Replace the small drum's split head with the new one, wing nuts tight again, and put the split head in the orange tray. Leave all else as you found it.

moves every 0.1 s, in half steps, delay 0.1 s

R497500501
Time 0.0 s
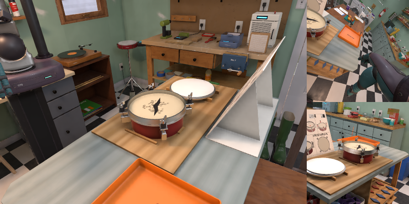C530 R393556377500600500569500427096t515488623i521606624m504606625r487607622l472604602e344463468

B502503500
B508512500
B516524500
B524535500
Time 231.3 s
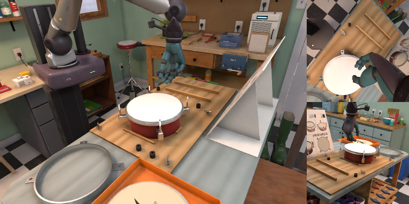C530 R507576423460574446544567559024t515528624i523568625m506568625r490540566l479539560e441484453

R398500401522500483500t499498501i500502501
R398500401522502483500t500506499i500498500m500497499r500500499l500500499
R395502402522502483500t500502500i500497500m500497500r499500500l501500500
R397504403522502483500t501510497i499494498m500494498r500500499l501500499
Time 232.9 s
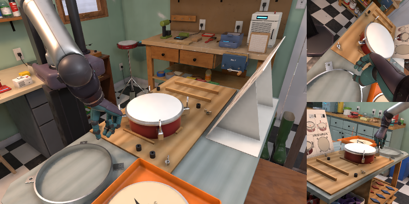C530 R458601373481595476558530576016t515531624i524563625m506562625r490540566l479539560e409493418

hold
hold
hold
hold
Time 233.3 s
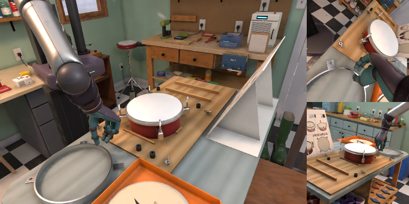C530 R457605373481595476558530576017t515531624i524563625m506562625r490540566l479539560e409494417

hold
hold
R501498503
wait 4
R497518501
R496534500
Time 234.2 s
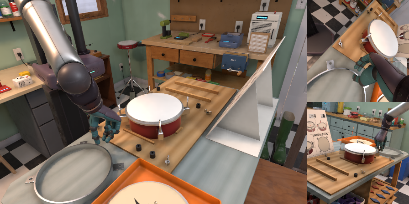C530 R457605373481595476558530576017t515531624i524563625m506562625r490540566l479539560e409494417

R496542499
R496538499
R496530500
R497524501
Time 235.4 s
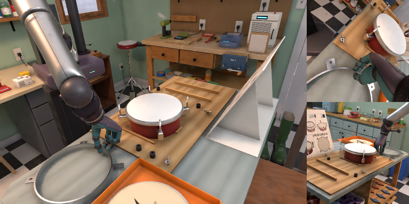C530 R457614372481595476558530576006t515536624i523557625m506557625r490540566l479539560e410499413

Rt500504500m500499500
Rt500505500i500502500
Rt501509497i499497499m499494497r500500499l500500499
Rt503526487i498487494m499485492r500500497l500500498
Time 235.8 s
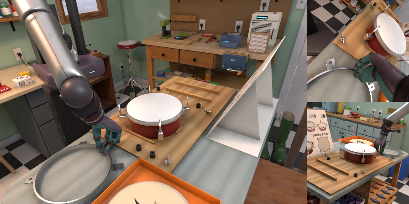C530 R456614372481595476558530576000t515541625i523555625m506556626r490540566l479539560e410499413

Rt506539475i496479490m498478487l501500497
Rt507541472i495479489m497476485r500500497
Rt506542471m495476485r500500497l501501497
Rr500500497
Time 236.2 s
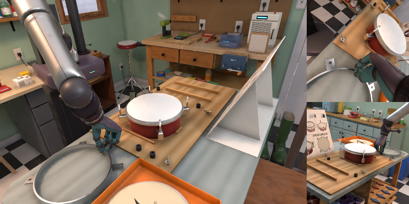C530 R456614372482595476558530576000t515542624i523552624m506554625r490540563l479539557e410499413

Ri495481490r500500497l500500498
Rr500500497l500500498
hold
R499496502r500501497l500501498
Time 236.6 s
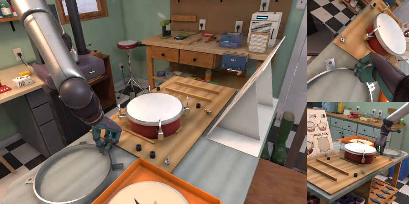C530 R456614372482596477558530576000t515543623i523552624m506554625r490540559l479539554e410499413

R499484504
R499468504
R497438503r499501499l500501499
R497410501
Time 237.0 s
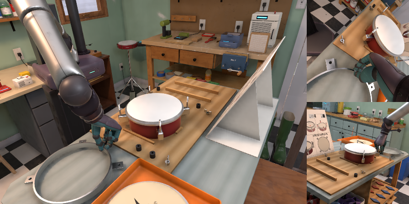C530 R456611372482596477558529576000t515542623i523552624m506554625r491541557l479540552e409498413

R502382501497500503500
R507368505r500501499l500501499
R520366521
R536378540
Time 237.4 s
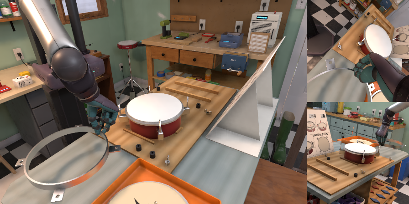C530 R457593373482595476558530576000t515542623i523552624m506554625r490542556l478542551e407490420

R558408564497500503500
R579442583
R594476594494498504500
R602494599
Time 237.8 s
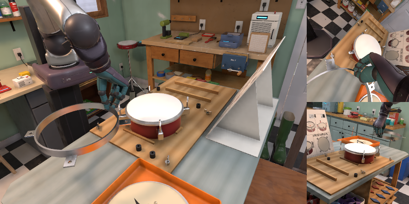C530 R467579383481595475557531576000t515542623i523552624m506554625r490542556l478542551e409483429

R603504602494500504500
R605506605
R603506604495500502500
R603506604497500503500
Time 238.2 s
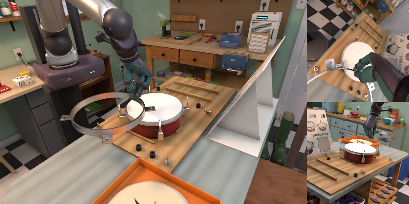C530 R484579400479594473557534575000t515542623i523552624m506554625r490542556l478542551e416481434

R600504600497500503500
R596502599495500502500
R587502589
R575504577
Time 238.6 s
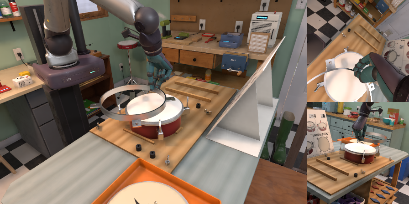C530 R501581416478593472556536575000t515542623i523552624m506554625r490542556l478542551e426482439

R563506564497500501500
R554508552
R543508543
R534506533
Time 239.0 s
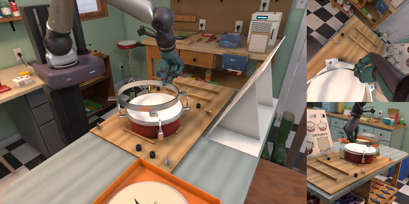C530 R512582427478593471556536574000t515542623i523552624m506554625r490542556l478542551e434485442

R520502521m497476484r500501500
hold
hold
hold
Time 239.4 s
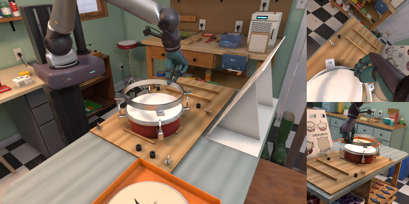C530 R516583431478593471556536574000t515542623i523552624m507554625r490543556l478542551e437487443

hold
hold
R496496500
R494496500497498503500
hold
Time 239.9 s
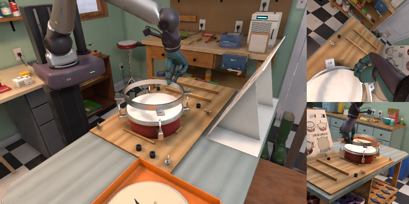C530 R516583431478593471556536574000t515542623i523552624m507554625r490543556l478542551e437487443

hold
hold
R496502499499502497500
R494508498500504494500
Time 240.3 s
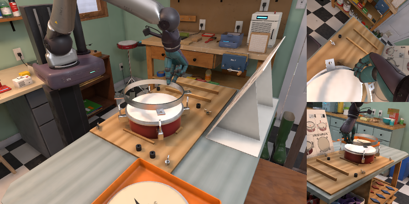C530 R516583431478593470555537575000t515542623i523552624m507554625r490543556l478542551e437486443

R494512498
R496514499
R497510501498500499500
hold
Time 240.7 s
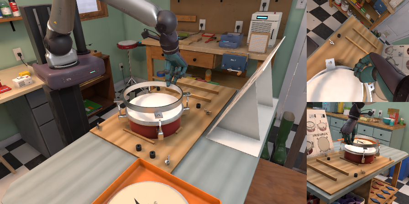C530 R515585430480594472558534574000t515542623i523552624m507554625r490543556l478542551e436486442

hold
hold
hold
R497498501
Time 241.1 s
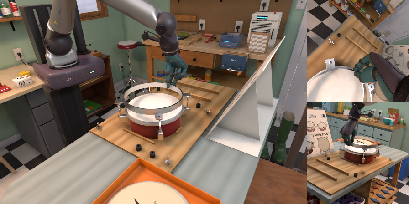C530 R515586430481594472558534574000t515542623i523552624m507554625r490543556l478542551e436487442

R497502501
hold
R497502501
R499500502t506541472m497475483
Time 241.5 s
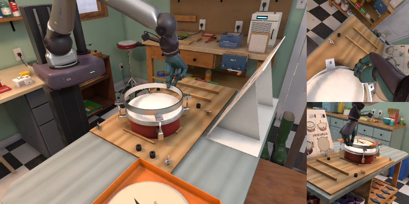C530 R515587430481594472558534574000t515542623i523552624m507554625r490543556l478542551e437487441

R497500503
R497500503
R494500500
R494500498
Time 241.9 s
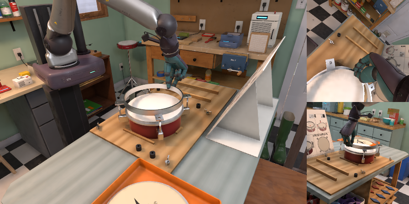C530 R515588431481594472558534574000t515542623i523552624m506554625r490543556l478542551e437487441

R495500496
R497502497
R499502497
R501502498
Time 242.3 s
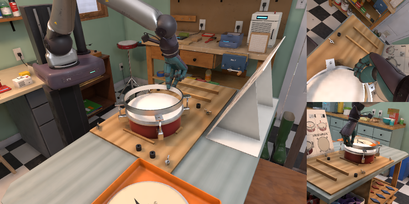C530 R515588430481594472558534574000t515542623i523552624m506554625r490543556l478542551e437487441

R500502500
R499502502
R499502504
R497502503
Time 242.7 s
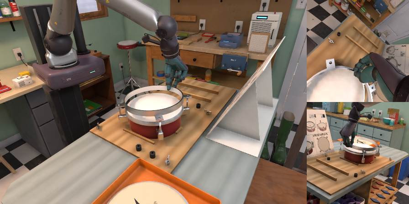C530 R516589430481594471558534574000t515542623i523552624m506553625r490543556l478542551e438488441

R495502502
hold
R494500500t507542472i496482491
hold
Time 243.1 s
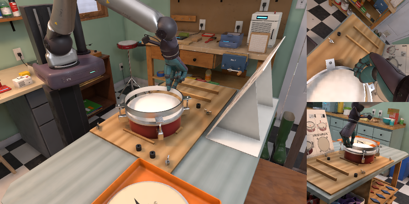C530 R516590430481594471558534574000t515542623i523551624m506554625r490543556l478542551e438488441

R496500499
R498504499
R498506499498500499500
R498508499
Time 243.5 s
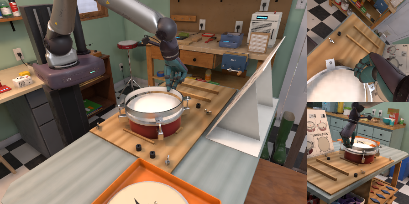C530 R516591430481594472558534574000t515542623i521552624m506554625r490543556l478542551e438488441

R498510499
R498510499
R498510499
R496508499500500500500
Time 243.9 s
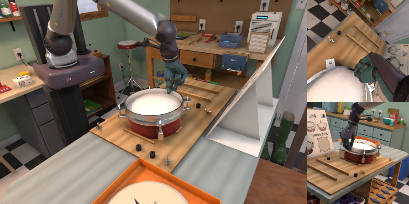C530 R516593430482594472558534574000t515542623i521552624m506554625r490543556l478542551e438489440

R496508500
R496510500
R496512500
R498494499
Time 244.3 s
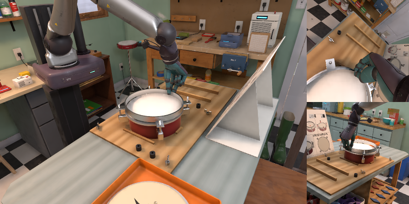C530 R516595430482594472558533574000t514542623i521552624m506553625r490543556l478542551e439490439

hold
R498488499
hold
hold
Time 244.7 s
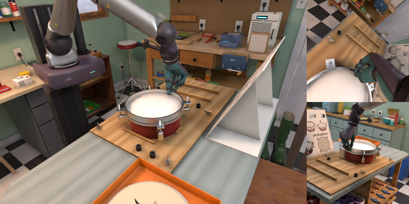C530 R516594430482594472558533575000t514542623i521552624m506554625r490543556l478542551e438490439

hold
R497496501t505536478i498485492m498478486
R499498504t503530485i499489495m498482489
R497498503t502524489i499493497m499484491
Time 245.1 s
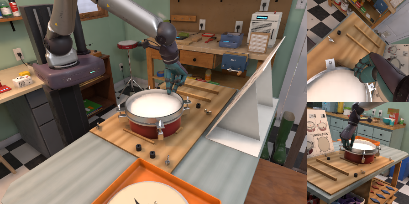C530 R516594430482594472558533575000t515542624i525551624m506553625r490543556l478542551e438490439

R495498502t501521491i497496499m498486493
R494498500t501519492i499497499m499487493
R494498498t502517493m502490494
R495498496t501516494m503491495
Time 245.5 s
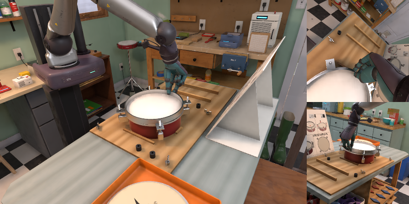C530 R516594430482594472558533574000t515541624i524552624m505552625r490543556l478542551e438489439

R495498496t500515494i499497499
Rt499514494i499498499m498490495
R496500500500500500500t499511496m499493496
Rt500504499i500499500m500498499
Rt501499500i500501500m501501500
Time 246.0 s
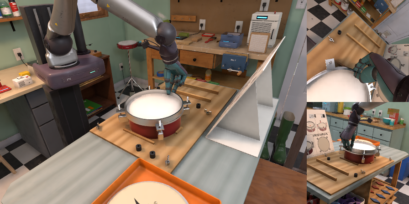C530 R516594430482594472558533574000t515540624i523552624m506553625r490543556l478542551e438489439

Rt501497500i500503500m501503500
Rt500495500i500505500m500505500
Rt500490500i500510500m500510500r500498503l500498504
Rt500493500i500508500m499508500r500497504l500499503
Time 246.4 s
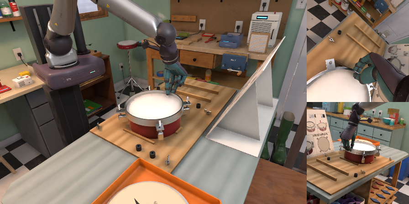C530 R515594430482594472558533574006t515536624i524557625m507557625r490543556l478542551e438490439

Ri500505501r500499505l501498505
R498496499m499501501r500499503l500500503
R498482499t500499500l500500503
R498462499r500500502l500500502
